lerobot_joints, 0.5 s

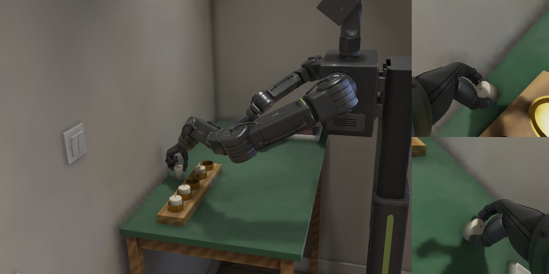R joints 64 66 -91 118 31 -56 72, 486 -254 45, 0 0 -100, 100 0 0, 33, tips 13 14 104, 20 60 105, 6 60 105, -8 34 48, -18 35 43. L joints 63 23 -76 74 38 -58 49, 641 75 45, 1 0 -100, -99 17 0, 33, tips 13 -15 104, 20 -60 105, 5 -60 105, -8 -34 49, -18 -34 44. Torso joints 786. Base. Camera -6 1525 749, 32 -88 -35, -94 -33 -5
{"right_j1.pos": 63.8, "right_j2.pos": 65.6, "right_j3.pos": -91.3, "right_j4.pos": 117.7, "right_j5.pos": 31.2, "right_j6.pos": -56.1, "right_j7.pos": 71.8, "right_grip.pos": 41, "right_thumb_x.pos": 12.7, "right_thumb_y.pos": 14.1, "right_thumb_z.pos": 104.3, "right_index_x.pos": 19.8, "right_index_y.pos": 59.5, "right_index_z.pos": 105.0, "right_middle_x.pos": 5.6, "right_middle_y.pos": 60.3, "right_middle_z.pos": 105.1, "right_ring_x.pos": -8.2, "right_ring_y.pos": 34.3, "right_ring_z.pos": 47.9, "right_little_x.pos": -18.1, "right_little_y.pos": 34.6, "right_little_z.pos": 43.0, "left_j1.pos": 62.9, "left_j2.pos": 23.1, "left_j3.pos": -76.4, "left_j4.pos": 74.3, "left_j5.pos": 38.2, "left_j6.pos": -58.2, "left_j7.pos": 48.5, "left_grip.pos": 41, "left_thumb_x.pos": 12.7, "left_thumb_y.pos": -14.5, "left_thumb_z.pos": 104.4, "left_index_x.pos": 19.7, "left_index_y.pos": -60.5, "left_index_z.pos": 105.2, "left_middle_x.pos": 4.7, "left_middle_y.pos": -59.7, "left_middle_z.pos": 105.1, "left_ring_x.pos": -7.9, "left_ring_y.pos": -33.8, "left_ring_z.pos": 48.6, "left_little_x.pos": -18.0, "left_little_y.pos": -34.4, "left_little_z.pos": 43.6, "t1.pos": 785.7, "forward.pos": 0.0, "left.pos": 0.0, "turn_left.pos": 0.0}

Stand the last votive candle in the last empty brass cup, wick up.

{"right_j1.pos": 67.3, "right_j2.pos": 67.1, "right_j3.pos": -89.4, "right_j4.pos": 121.2, "right_j5.pos": 36.2, "right_j6.pos": -59.8, "right_j7.pos": 69.4, "right_grip.pos": 23, "right_thumb_x.pos": 13.3, "right_thumb_y.pos": 29.1, "right_thumb_z.pos": 101.6, "right_index_x.pos": 19.0, "right_index_y.pos": 52.7, "right_index_z.pos": 103.5, "right_middle_x.pos": 5.4, "right_middle_y.pos": 51.4, "right_middle_z.pos": 102.4, "right_ring_x.pos": -8.2, "right_ring_y.pos": 35.6, "right_ring_z.pos": 46.4, "right_little_x.pos": -18.0, "right_little_y.pos": 35.2, "right_little_z.pos": 42.4, "left_j1.pos": 66.1, "left_j2.pos": 24.7, "left_j3.pos": -76.0, "left_j4.pos": 77.9, "left_j5.pos": 40.9, "left_j6.pos": -61.9, "left_j7.pos": 48.4, "left_grip.pos": 22, "left_thumb_x.pos": 13.7, "left_thumb_y.pos": -30.3, "left_thumb_z.pos": 101.5, "left_index_x.pos": 18.7, "left_index_y.pos": -51.8, "left_index_z.pos": 103.3, "left_middle_x.pos": 4.6, "left_middle_y.pos": -51.8, "left_middle_z.pos": 102.4, "left_ring_x.pos": -8.9, "left_ring_y.pos": -35.0, "left_ring_z.pos": 47.4, "left_little_x.pos": -17.7, "left_little_y.pos": -34.0, "left_little_z.pos": 43.9, "t1.pos": 785.8, "forward.pos": 0.0, "left.pos": 0.1, "turn_left.pos": 0.0}
